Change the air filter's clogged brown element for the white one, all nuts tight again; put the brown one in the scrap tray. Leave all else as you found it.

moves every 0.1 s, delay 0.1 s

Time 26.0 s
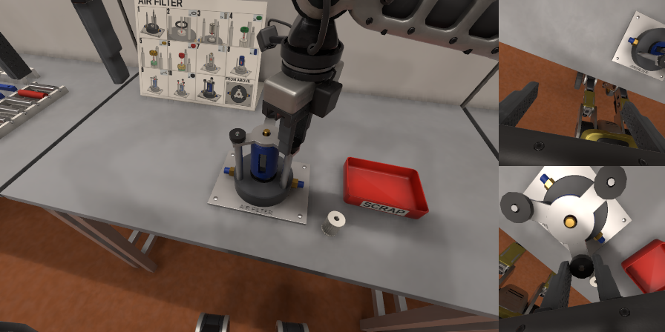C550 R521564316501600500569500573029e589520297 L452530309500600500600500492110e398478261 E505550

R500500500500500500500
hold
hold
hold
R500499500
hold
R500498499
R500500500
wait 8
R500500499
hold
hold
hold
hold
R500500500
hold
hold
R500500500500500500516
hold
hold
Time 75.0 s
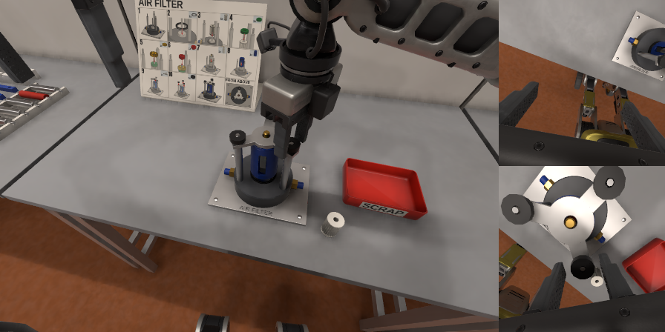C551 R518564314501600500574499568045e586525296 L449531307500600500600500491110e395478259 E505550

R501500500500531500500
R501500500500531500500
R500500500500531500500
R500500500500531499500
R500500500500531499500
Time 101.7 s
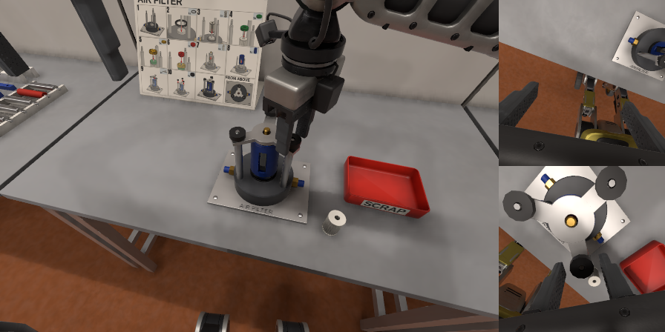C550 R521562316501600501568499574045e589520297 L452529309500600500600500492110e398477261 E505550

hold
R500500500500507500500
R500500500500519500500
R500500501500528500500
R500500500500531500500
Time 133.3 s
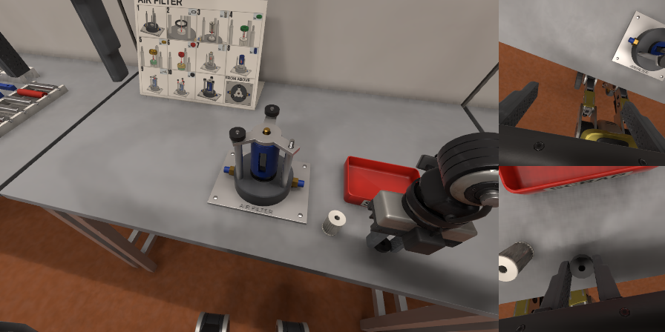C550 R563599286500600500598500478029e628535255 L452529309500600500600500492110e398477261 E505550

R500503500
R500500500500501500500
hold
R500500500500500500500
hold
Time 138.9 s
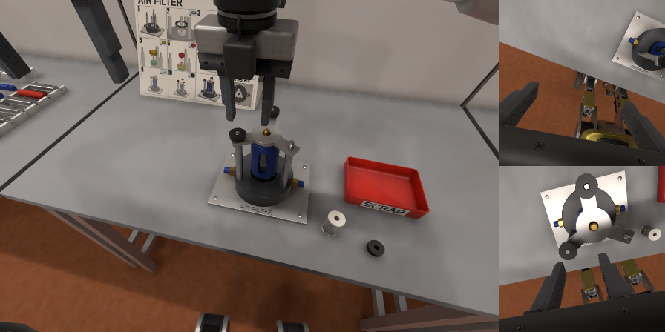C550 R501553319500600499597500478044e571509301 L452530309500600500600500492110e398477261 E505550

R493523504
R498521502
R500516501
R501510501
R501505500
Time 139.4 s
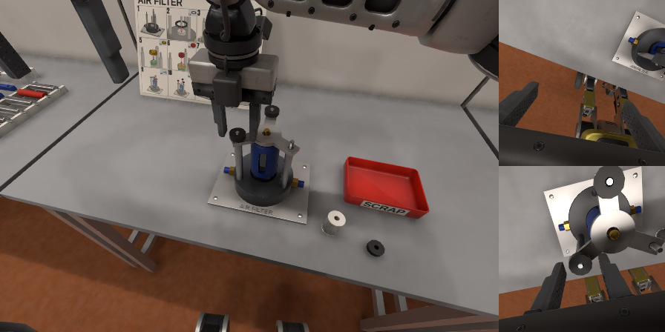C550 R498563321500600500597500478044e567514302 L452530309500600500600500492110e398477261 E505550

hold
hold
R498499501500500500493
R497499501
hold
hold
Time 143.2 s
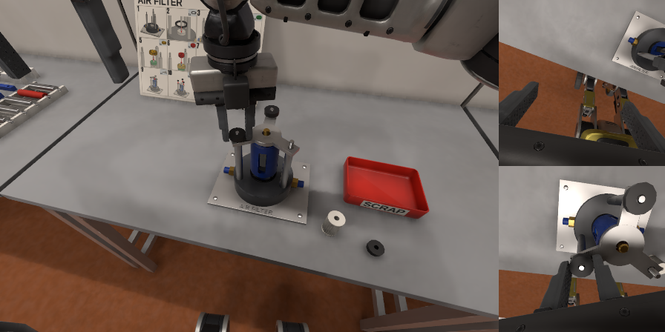C550 R497563321500600500599500516029e566516303 L452530309500600500600500492110e398477261 E505550

R500500500500485500500
R500500500500484500500
R500500500500484500500
R499500500500485500500
R499500500500485500500
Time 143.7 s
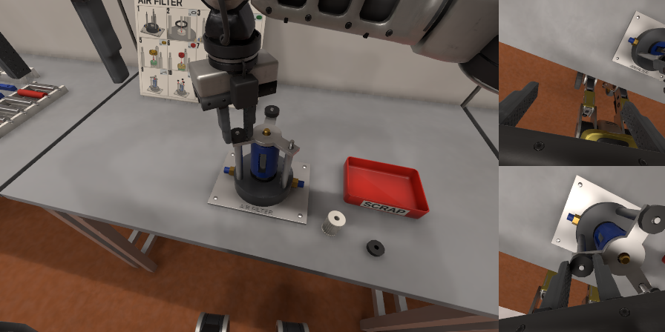C550 R498563321500600500590500543029e567517303 L452530309500600500600500492110e398477261 E505550

R499500500500484500500
R500500500500484500500
R500500500500485500500
R500500500500485500500
R500500500500488500500
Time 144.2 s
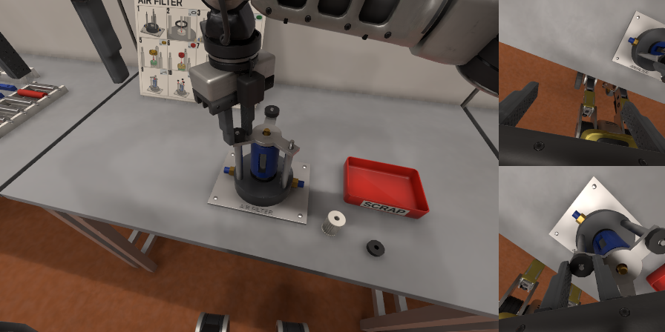C550 R498563321500600500574500567029e567518303 L452530309500600500600500492110e398477261 E505550

hold
hold
hold
R500500500500500500516
hold
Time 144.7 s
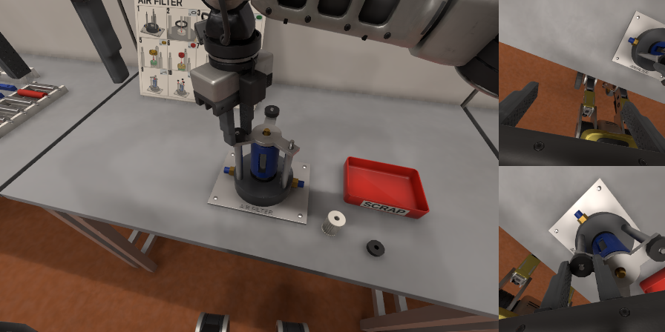C550 R498563321500600500568500573031e567518303 L452530309500600500600500492110e398477261 E505550

hold
hold
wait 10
R500500500500507500500
R500500500500519500500
R500500500500528500500
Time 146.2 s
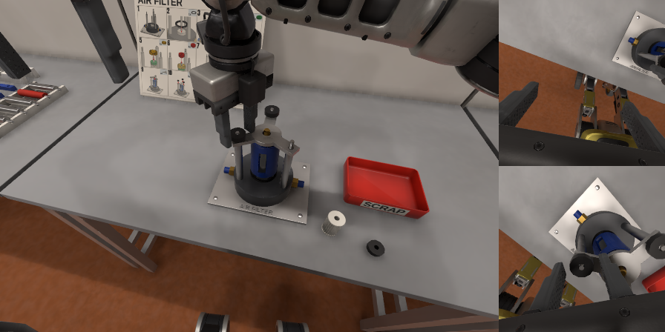C550 R498563321500600500574500567045e567518303 L452530309500600500600500492110e398477261 E505550

R499500501500531500500
R499500501500531500500
R500500500500531500500
R500500500500531500500
R500500500500531500500
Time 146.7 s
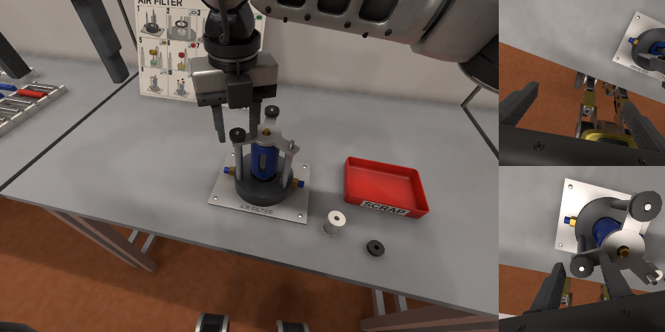C550 R498563321500600500599500517045e567517303 L452530309500600500600500492110e398477261 E505550

R499500500500531500500
R499500500500531500500
R500500500500531500500
R500500500500531500500
R501500500500531500500
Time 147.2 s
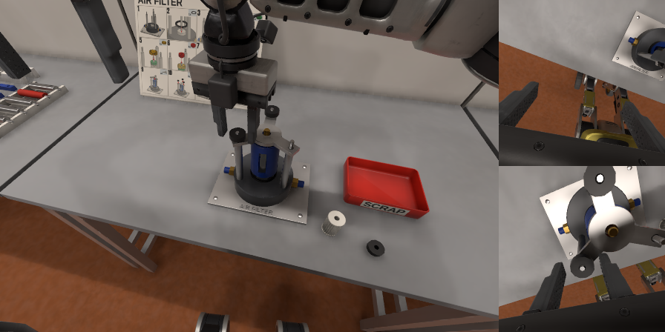C550 R497563321500600500594500465045e566516303 L452530309500600500600500492110e398477261 E505550

R500500500500531500500
R500500500500531500500
R500500500500531500500
R500500500500531500500
R500500500500531500500
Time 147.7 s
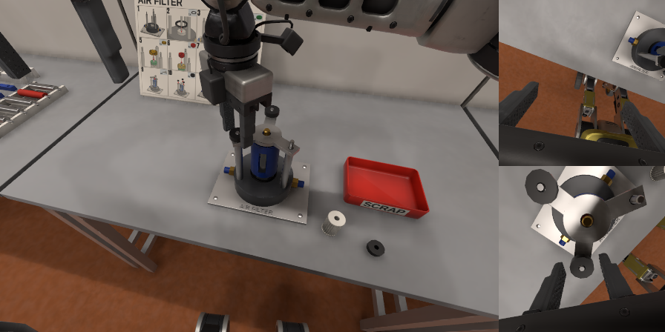C550 R497563321500600500559500419045e567514302 L452530309500600500600500492110e398477261 E505550

R500500500501531500500
R501500500501531500500
R501500500500531500500
R500500500500531500500
R499500500500531500500
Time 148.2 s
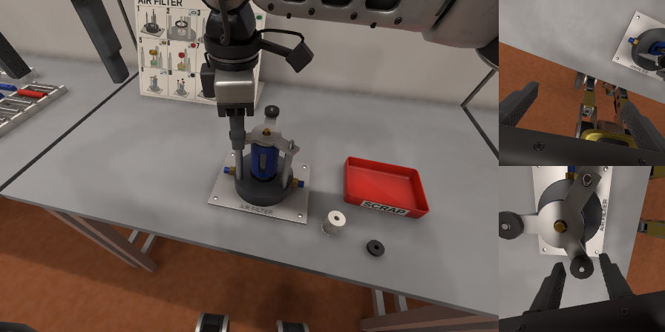C550 R498563321500600500505500400045e567512302 L452530309500600500600500492110e398477261 E505550

R499500500500531500500
R500500500500531500500
R500500500500531500500
R500500500500531500500
R500500500500524500500
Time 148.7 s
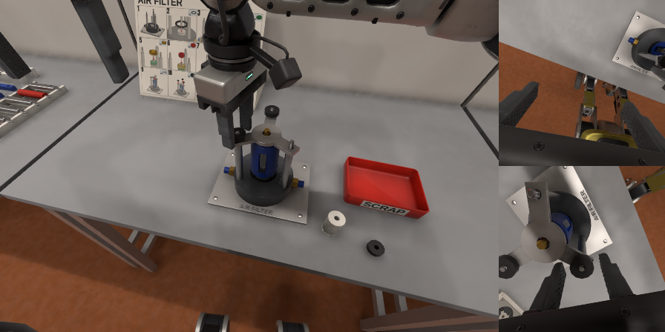C550 R497563321500600500444500417045e567511302 L452530309500600500600500492110e398477261 E505550

R500500500500512500500
hold
hold
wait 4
R500500499500500500496
hold
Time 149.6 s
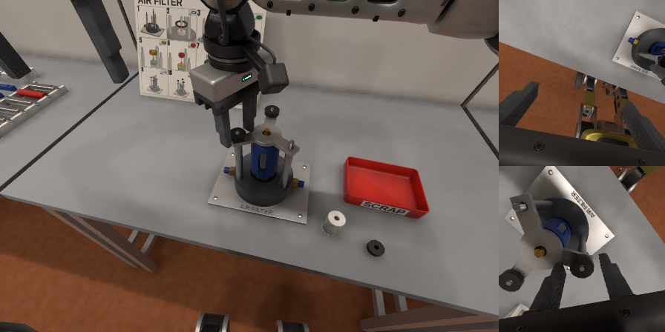C550 R497563321500600500432500427045e567510301 L452530309500600500600500492110e398477261 E505550

R500500500500500500496
hold
R500500500500500500496
hold
R500500500500500500496
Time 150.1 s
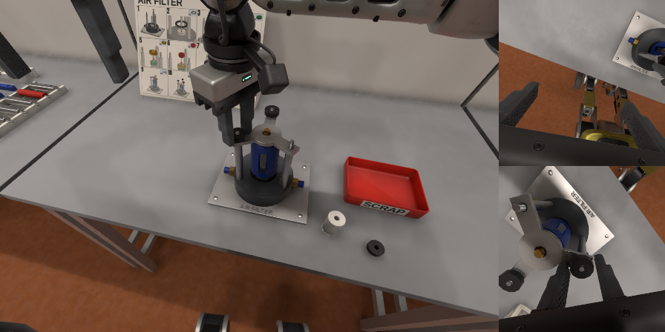C550 R497563321500600500432500427034e567510301 L452530309500600500600500492110e398477261 E505550

hold
R500500500500500500496
hold
R500500500500500500496
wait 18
R500500500500491500500
R500500500500475500500
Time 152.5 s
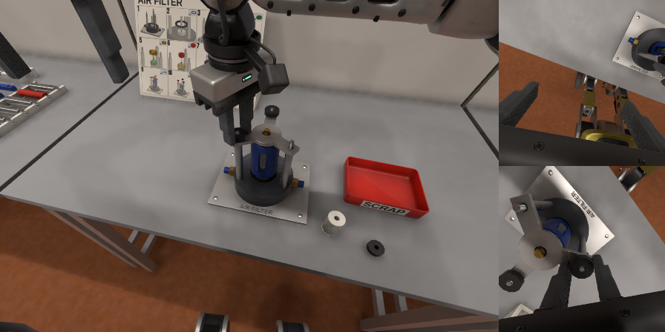C550 R497563321500600500433500426029e567510301 L452530309500600500600500492110e398477261 E505550

R500500500500464500500
R500500500500460500500
R500500500500460500500
R500499500500460500500
R500499500500460500500
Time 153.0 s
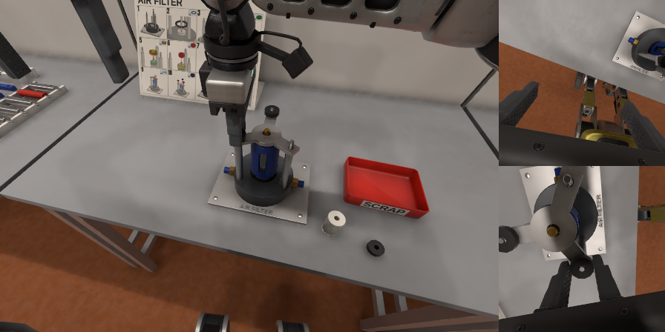C550 R498563321500600500493500400029e567512302 L452530309500600500600500492110e398477261 E505550

R500499500500460500500
R500499500500460500500
R500499500500460500500
R500499500500460500500
R500499500500460500500
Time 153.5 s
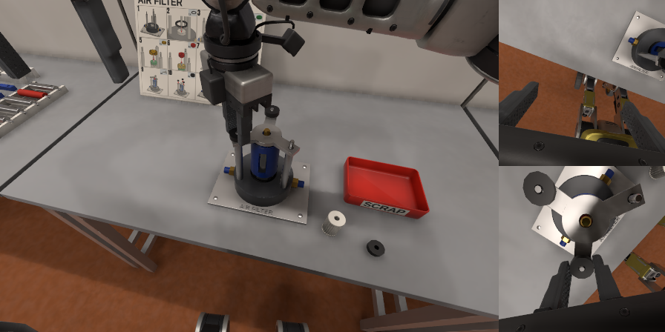C550 R498563321500600500557500418029e567515302 L452530309500600500600500492110e398477261 E505550

R500499500500460500500
R500499500500459500500
R500499500500459500500
R500499500500460500500
R500499500500460500500
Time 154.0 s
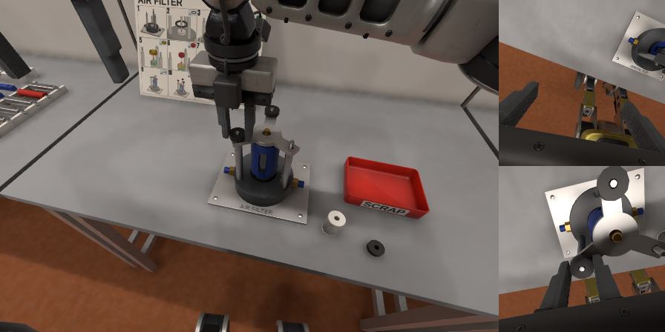C550 R498563321500600500599500486029e567517303 L452530309500600500600500492110e398477261 E505550

R500499500500460500500
R500499500500460500500
R500499500500460500500
R500499500500460499500
R500499500500469499500
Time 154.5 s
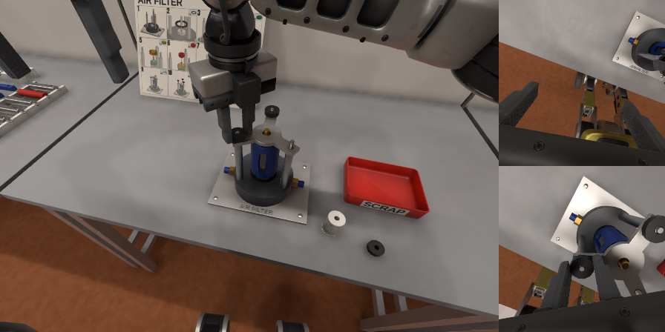C550 R497563321500600500586500551029e567519303 L452530309500600500600500492110e398477261 E505550

R500499500500484500500
hold
hold
R500500500
hold
R500499500
hold
R500498500
hold
R500500500
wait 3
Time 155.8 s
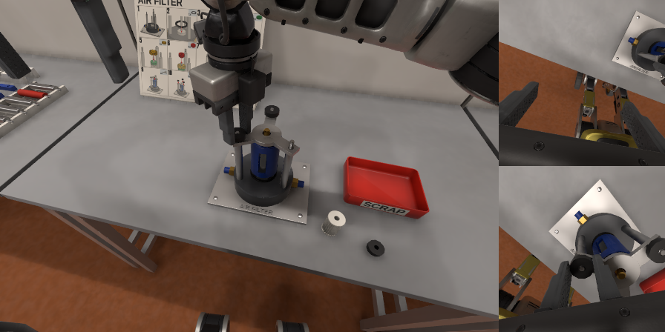C550 R497563321500600500568500573029e566519303 L452530309500600500600500492110e398477261 E505550

hold
hold
hold
hold
hold
hold
hold
hold
hold
hold
hold
hold
hold
R500500500500500500516
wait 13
R500500500500504500500
R500500500500515500500
